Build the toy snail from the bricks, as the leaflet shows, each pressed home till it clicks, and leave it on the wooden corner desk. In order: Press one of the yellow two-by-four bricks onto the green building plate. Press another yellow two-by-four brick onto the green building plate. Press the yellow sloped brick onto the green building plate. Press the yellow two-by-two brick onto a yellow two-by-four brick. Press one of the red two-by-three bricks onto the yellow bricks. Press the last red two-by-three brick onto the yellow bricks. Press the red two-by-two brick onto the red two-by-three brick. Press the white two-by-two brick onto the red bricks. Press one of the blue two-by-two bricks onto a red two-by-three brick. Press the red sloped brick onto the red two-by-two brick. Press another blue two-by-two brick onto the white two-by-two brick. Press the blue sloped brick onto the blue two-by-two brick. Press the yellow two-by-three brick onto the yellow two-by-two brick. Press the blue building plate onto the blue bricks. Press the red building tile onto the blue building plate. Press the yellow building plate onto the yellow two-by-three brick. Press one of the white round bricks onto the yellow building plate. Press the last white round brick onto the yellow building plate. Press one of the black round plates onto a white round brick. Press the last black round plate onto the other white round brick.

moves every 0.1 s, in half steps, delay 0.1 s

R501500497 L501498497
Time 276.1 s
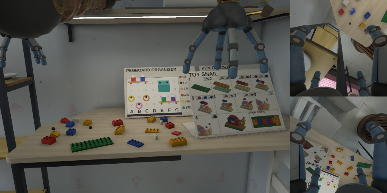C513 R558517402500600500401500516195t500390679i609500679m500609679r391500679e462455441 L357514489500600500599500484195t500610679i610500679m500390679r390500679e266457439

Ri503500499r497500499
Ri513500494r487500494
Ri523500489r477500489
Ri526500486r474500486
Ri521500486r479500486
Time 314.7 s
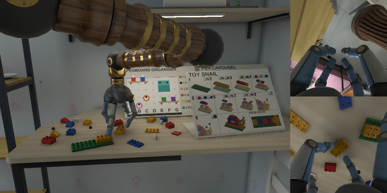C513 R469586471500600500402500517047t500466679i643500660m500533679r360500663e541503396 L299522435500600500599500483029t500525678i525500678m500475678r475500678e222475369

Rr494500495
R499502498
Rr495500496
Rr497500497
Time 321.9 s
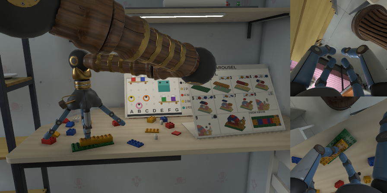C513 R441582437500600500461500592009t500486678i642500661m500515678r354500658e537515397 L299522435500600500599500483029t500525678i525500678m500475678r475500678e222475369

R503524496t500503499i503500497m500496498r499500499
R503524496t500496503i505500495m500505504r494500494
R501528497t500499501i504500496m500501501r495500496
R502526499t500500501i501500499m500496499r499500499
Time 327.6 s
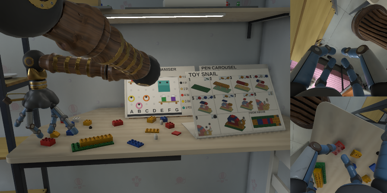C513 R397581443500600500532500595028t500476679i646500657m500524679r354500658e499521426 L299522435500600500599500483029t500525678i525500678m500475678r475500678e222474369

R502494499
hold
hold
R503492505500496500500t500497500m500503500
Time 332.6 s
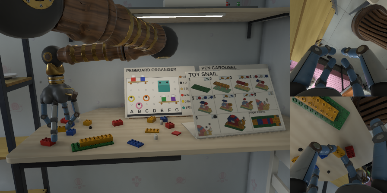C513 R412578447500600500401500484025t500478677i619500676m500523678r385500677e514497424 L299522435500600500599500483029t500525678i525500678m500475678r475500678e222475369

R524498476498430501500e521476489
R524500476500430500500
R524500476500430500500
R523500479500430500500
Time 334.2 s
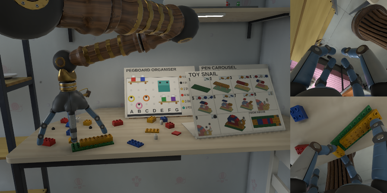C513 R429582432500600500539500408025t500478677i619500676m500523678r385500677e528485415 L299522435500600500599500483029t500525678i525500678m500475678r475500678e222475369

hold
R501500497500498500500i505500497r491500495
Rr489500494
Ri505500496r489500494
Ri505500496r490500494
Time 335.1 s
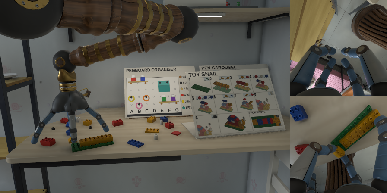C513 R429582432500600500539499408025t500478677i627500670m500523678r368500667e528485415 L299522435500600500599500483029t500525678i525500678m500475678r475500678e222475369

hold
hold
R507510501
R513520503
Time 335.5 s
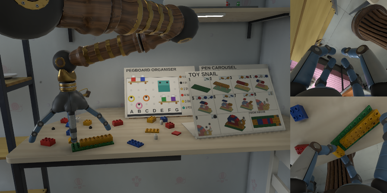C513 R429582432500600500539499408025t500478677i636500664m500523678r361500661e528485415 L299522435500600500599500483029t500525678i525500678m500475678r475500678e222475369

R510518502
R504512500
hold
R502500499
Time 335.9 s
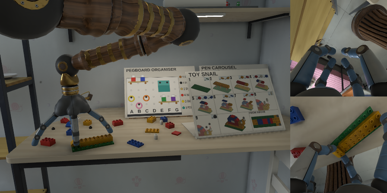C513 R431586433500600499539499408025t500478677i636500664m500523678r362500661e529487414 L299522435500600500599500483029t500525678i525500678m500475678r475500678e222475369

hold
hold
R505500497501498502500
R505502497
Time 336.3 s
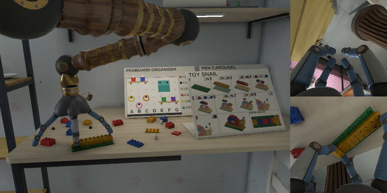C513 R431587433500600500539500408025t500478677i636500664m500523678r362500661e529487414 L299522435500600500599500483029t500525678i525500678m500475678r475500678e222475369

R505504497
R503508496
R501512497
R500518496
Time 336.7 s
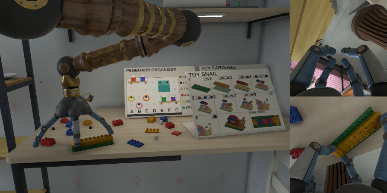C513 R431588433500600500540500408024t500479677i636500664m500523678r362500661e529488413 L299522435500600500599500483029t500525678i525500678m500475678r475500678e222475369

R500522496
R501524497
hold
Ri504500497
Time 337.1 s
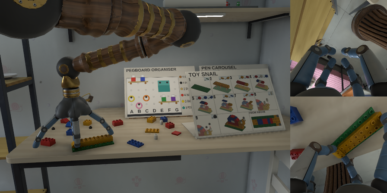C513 R431588433500600501540501408024t500480676i636500663m500524676r362500661e529488413 L299522435500600500599500483029t500525678i525500678m500475678r475500678e222475369

Ri505500496
R502522495i505500496
R502520495i502500499
R502512495
R503502496i499500500
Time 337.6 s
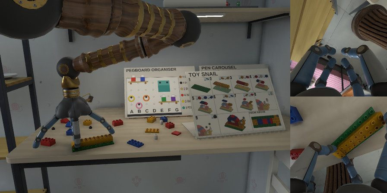C513 R431588433500600500540500408024t500479676i641500660m500523676r362500661e529488413 L299522435500600500599500483029t500525678i525500678m500475678r475500678e222475369

R501494497
R501490497
R501490497
hold
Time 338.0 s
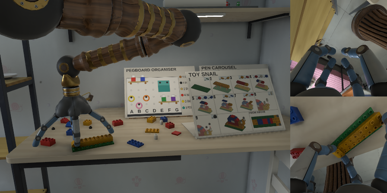C513 R431587433500600500540500408025t500478677i638500662m500523677r362500661e529488413 L299522435500600500599500483029t500525678i525500678m500475678r475500678e222475369

R501500497
R502504499e496494505
R502506499e494494505
R502504499e495502503
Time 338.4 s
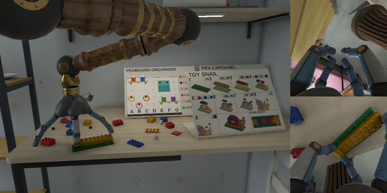C513 R431587433500600500540500408025t500478677i638500662m500523677r362500661e529487413 L299522435500600500599500483029t500525678i525500678m500475678r475500678e222475369

R501502497e500504500
Re500502500
hold
hold
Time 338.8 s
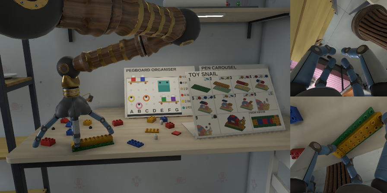C513 R431588433500600500540500408025t500478677i638500662m500523677r362500661e529487414 L299522435500600500599500483029t500525678i525500678m500475678r475500678e222475369

R502508499
R502516499
R501516497
R501516497i503500498
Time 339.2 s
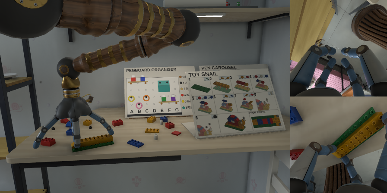C513 R431589433500600500540500408025t500479677i638500662m500523677r362500661e529487414 L299522435500600500599500483029t500525678i525500678m500475678r475500678e222475369

R501518497i504500498
Ri504499498
Ri501500499
Ri499500501
R503516496t500514492m500477487
R503506496t500505498i501500500m500492497r499500500
R503498496t500499500m500500501r500499500
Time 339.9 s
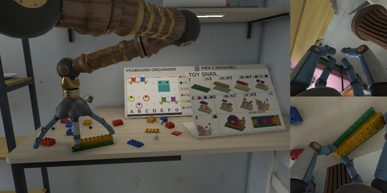C513 R431589433500600501540501408025t500479676i641500660m500523677r362500661e529488413 L299522435500600500599500483029t500525678i525500678m500475678r475500678e222475369

R501496497t500499500m500501500r501500500
R501496497t500499499m500501499
Rt500499499m500502499
R503494496t500498500m500502500r498500499
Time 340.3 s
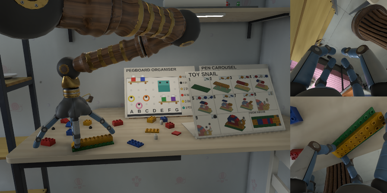C513 R431588433500600500540500408029t500476677i642500660m500526677r363500662e529487414 L299522435500600500599500483029t500525678i525500678m500475678r475500678e222475369

R501484497t500498500m500502500
R502474499m500501500
R506472499t500497501i502500499m500502501r498500500
R510474497t500497501i503500498m500502501r499500501
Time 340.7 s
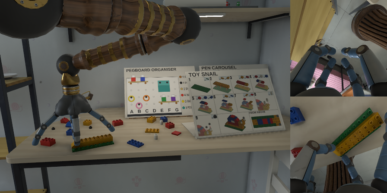C513 R431585433500600500540500408034t500474677i642500660m500527677r361500661e529485413 L299522435500600500599500483029t500525678i525500678m500475678r475500678e222475369

R508484498t500496501m500502501r496500498
Rt500497501m500502501r495500497
hold
hold
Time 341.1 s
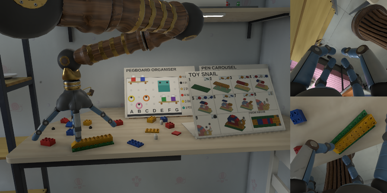C513 R432581433500600500540500408040t500470678i645500658m500529678r356500659e531483412 L299522435500600500599500483029t500525678i525500678m500475678r475500678e222475369

R499498498t500504500m500495500
R498496496t500510500m500490500
R500498496t500511500m500488500
R501502497t500511500m500488500
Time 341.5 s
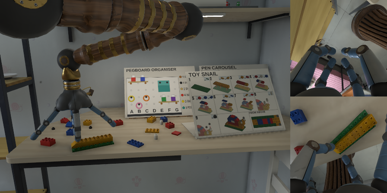C513 R432581433500600500540500408032t500474679i645500658m500526679r354500658e530483412 L299522435500600500599500483029t500525678i525500678m500475678r475500678e222475369

R501504497t500502499m500496498
R503504496t500509495i496500504m500485492r503500502
Rt500504500i501500500m500497500r500500499
R501504497t500501502r499500499
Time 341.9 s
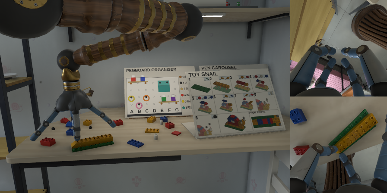C513 R432582433500600500540500408011t500484677i645500658m500514676r355500659e530483412 L299522435500600500599500483029t500525678i525500678m500475678r475500678e222475369

R501510497t500499503
R501516497t500505498i499500500m500492496r501500502
R502518499t500501500i501500499m500500501r500501500
R502518499i504500497
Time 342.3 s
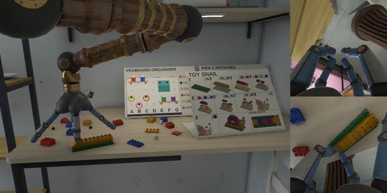C513 R432584433500600500540500408007t500487678i644500660m500513678r354500658e530485413 L299522435500600500599500483029t500525678i525500678m500475678r475500678e222475369

R504520498t500501500i504500497m500497499r499500499
Rt500504498i499500501m500493496r502500501
Ri493500506r505500504
Ri491500508r507500505
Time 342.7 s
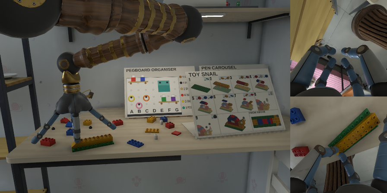C513 R432584433500600500540500408007t500487678i645500659m500514678r358500661e530485412 L299522435500600500599500483029t500525678i525500678m500475678r475500678e222475369

R504518498t500504498i492500506m500491496r502500501
R504510498t500500499i498500502m500496498r496500497
R504502498t500492501i505500496m500505500r494500496
R504494498t500488501i512500491m500511501r487500490
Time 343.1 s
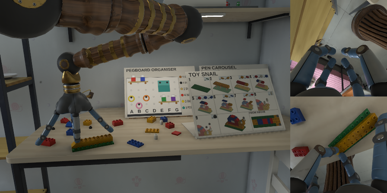C513 R432584433500600500540500408007t500487678i633500668m500514678r368500669e530485412 L299522435500600500599500483029t500525678i525500678m500475678r475500678e222475369

R501486497t500487502i509500493m500512502
R501476497t500493501i506500495m500508501
R501470497t500498500i504500496r496500496
R503480496
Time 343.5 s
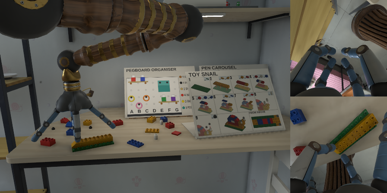C513 R432581433500600500540500408030t500474679i644500660m500524679r356500659e531484412 L299522435500600500599500483029t500525678i525500678m500475678r475500678e222475369

hold
Ri505500496
R502500499i505500496
Rt500497500m500503500
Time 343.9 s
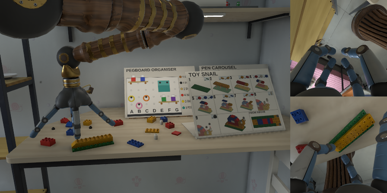C513 R432579433500600500540500408031t500474679i642500661m500526679r354500657e531482412 L299522435500600500599500483029t500525678i525500678m500475678r475500678e222475369

R499494498t500492500i502500498m500508500
R500488500
R499486507500508500500
R498490519500520500500
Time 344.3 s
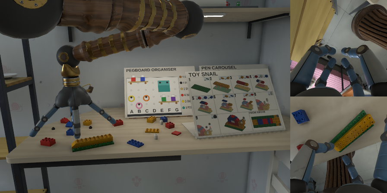C513 R432578434500600500540500408044t500468679i646500658m500531679r354500657e531481412 L299522435500600500599500483029t500525678i525500678m500475678r475500678e222475369

R497492533499536498500e489500513
R494494546497548499500e484500517
R493496556498556501500
R493498562500562500500
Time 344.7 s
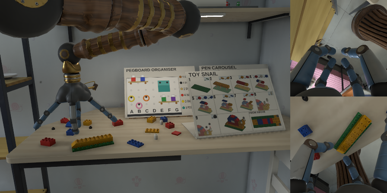C513 R431576441500600499515499401047t500466679i646500657m500533679r354500657e528481414 L299522435500600500599500483029t500525678i525500678m500475678r475500678e222475369

R493498562500564500500
R494498564499564498500e477510521
R493498562497564499500e472508521
R492498563499564498500e474512520
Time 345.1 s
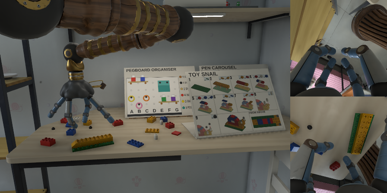C513 R429576456500600497465497406047t500466679i646500657m500533679r354500657e524484418 L299522435500600500599500483029t500525678i525500678m500475678r475500678e222475369

R495500565499564498500e472512521
R495504565499564498500e471514522
R494498566499564498500e465506525
R494498566499564498500e462502526
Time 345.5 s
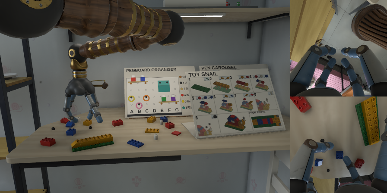C513 R427576471499600495424496435047t500466679i646500657m500533679r354500657e517487423 L299522435500600500599500483029t500525678i525500678m500475678r475500678e222475369

R492500563501564497500
R492500563500564496500
R493504560498562496500
R493512557499560498500e459512521
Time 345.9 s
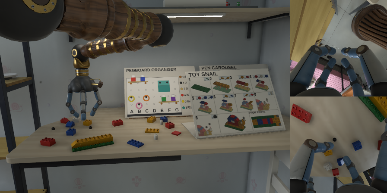C513 R425576486499600494402498481047t500466679i646500657m500533679r354500657e509488429 L299522435500600500599500483029t500525678i525500678m500475678r475500678e222475369

R497514551501552497500
R498516539501540497500
R499520521501524497500
R501518511502512499500
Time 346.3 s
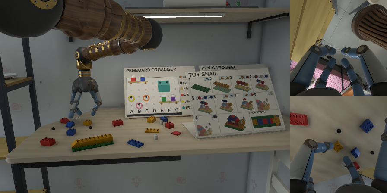C513 R424579497498600492402500521047t500466679i646500657m500533679r354500657e501491433 L299522435500600500599500483029t500525678i525500678m500475678r475500678e222475369

R501510502
hold
hold
hold
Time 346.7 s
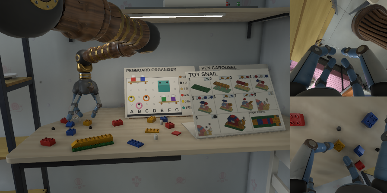C513 R424582499498600493404500526047t500466679i646500657m500533679r354500657e500493433 L299522435500600500599500483029t500525678i525500678m500475678r475500678e222474369

R503518489
R504536482e501518497
R503536485e499516498
R502522495
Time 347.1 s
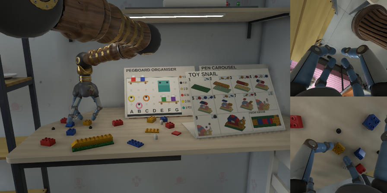C513 R424586497498600493404500526047t500466679i646500657m500533679r354500657e501495432 L299522435500600500599500483029t500525678i525500678m500475678r475500678e222475369

R501510497
hold
hold
R501500497t500505500m500495500
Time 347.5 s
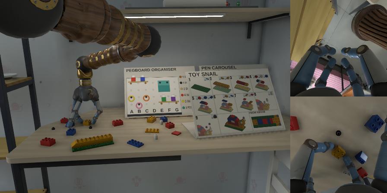C513 R424590497498600493403500526047t500466679i646500657m500533679r354500657e500496432 L299522435500600500599500483029t500525678i525500678m500475678r475500678e222475369

R502502499t500511500m500489500
R502502499t500512500m500488500
Rt500511500m500488500
Rt500504498i498500502m500492496r502500502
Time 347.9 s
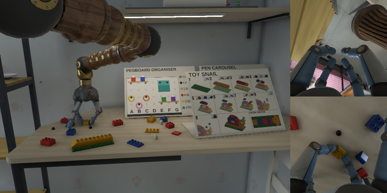C513 R424590497498600493404500526028t500477679i646500657m500525680r354500657e500496432 L299522435500600500599500483029t500525678i525500678m500475678r475500678e222475369

R501496497t500512492i494500505m500481488r506500505
R501492497t500519487i493500506m500471480r508500506
R503482496t500520487i492500506r508500506
R504468495t500521487i492500506m500471481r508500506
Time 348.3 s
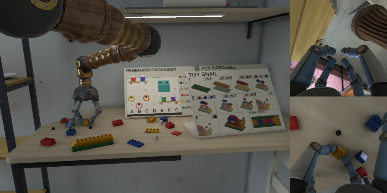C513 R424589497498600493403500526025t500477678i640500662m500522678r360500662e500496432 L299522435500600500599500483029t500525678i525500678m500475678r475500678e222475369

R509454491500504500500i492500506r508500505
R524454468500516500500i492500505r508500505e535474484
R541460443500530500500i492500505r508500505e560474469
R555472427500538500500i492500505r507500504e573482458
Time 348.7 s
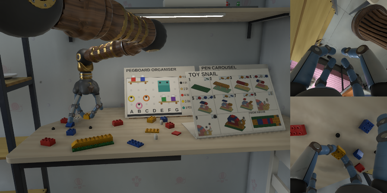C513 R427580492498600494406500535025t500478678i630500670m500522678r370500669e505491430 L299522435500600500599500483029t500525678i525500678m500475678r475500678e222474369

R559482418500540500500i492500505r507500504e579488448
R559490414500542500500i492500504r507500504
R558494412498542501500
R559498409496542502500i496500502r505500503
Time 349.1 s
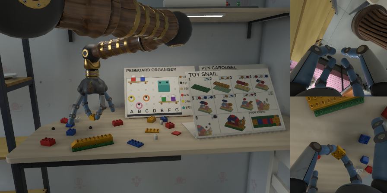C513 R440576474496600496422499562025t500478678i620500675m500522678r378500674e524488418 L299522435500600500599500483029t500525678i525500678m500475678r475500678e222475369

R560500411498542501500i496500502r505500503e569500429
R561500413498542501500e564494427
R561502417496542500500e562500423
R554508430496536500500e550506431
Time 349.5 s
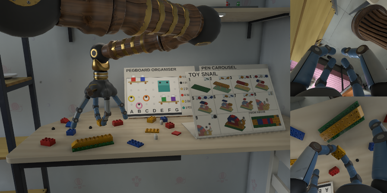C513 R453576455494600498446499584025t500478678i616500677m500522678r383500677e540487401 L299522435500600500599500483029t500525678i525500678m500475678r475500678e222475369

R541512445498526501500e533506447
R522518468498514501500
R507520487
R501512497
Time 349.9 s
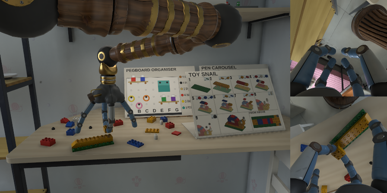C513 R460580445493600498461499592025t500478678i616500677m500522678r384500677e548489389 L300521435500600500599500483029t500525678i525500678m500475678r475500678e222475369

hold
hold
hold
R501504497
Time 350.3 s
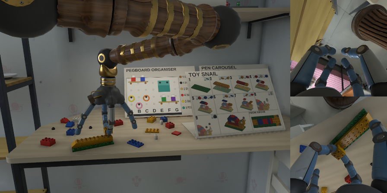C513 R460581446493600497461500592025t500478678i616500677m500522678r384500677e548490389 L299522435500600500599500483029t500525678i525500678m500475678r475500678e222475369

R501508497
R501506497
R503504496
hold
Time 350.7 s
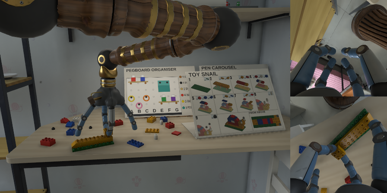C513 R460582445493600497461500592025t500478678i616500677m500522678r384500677e548491389 L299522435500600500599500483029t500525678i525500678m500475678r475500678e222475369

hold
hold
R498500496
R496502497500502500500
R497504499
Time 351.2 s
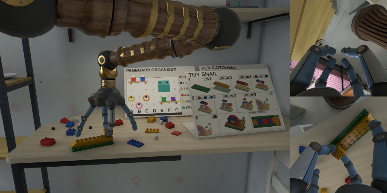C513 R460582445493600497461500592025t500478678i616500677m500522678r384500677e548491389 L299522435500600500599500483029t500525678i525500678m500475678r475500678e222475369

R501506497
R501510497
R503514496
R503516496
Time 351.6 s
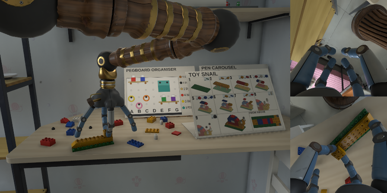C513 R459583445493600497462500592024t500478677i616500677m500522678r384500677e548492389 L299522435500600500599500483029t500525678i525500678m500475678r475500678e222475369

R501518497
R501518497
hold
hold
R501510497
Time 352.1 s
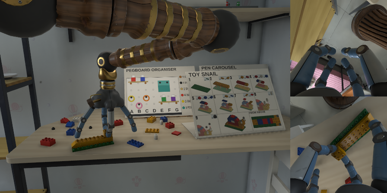C513 R459584445493600497462500592024t500479677i616500677m500523677r384500677e548492389 L299522435500600500599500483029t500525678i525500678m500475678r475500678e222475369

R501502497
R501496497
R501490497
R503490496
